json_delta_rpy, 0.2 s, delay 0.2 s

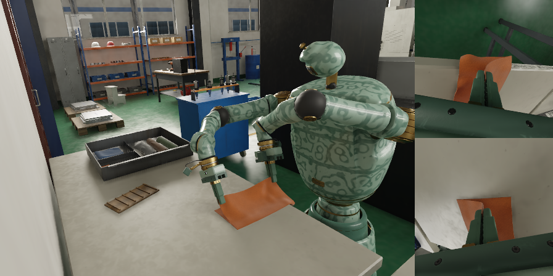R 606 -59 54, 0 47 -88, 0 -88 -47, 2. L 360 -59 54, 12 39 -91, -6 92 39, 2. Base. Camera 1055 639 570, -48 -82 -32, -85 53 -7

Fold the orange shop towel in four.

{"right": {"position": {"x": 0.6, "y": -4.5, "z": -8.1}, "rotation": {"roll": 3.4, "pitch": 0.1, "yaw": 0.0}, "grip": 0.00}, "left": {"position": {"x": -0.1, "y": -4.1, "z": -8.0}, "rotation": {"roll": 1.6, "pitch": -0.2, "yaw": 0.0}, "grip": 0.00}}
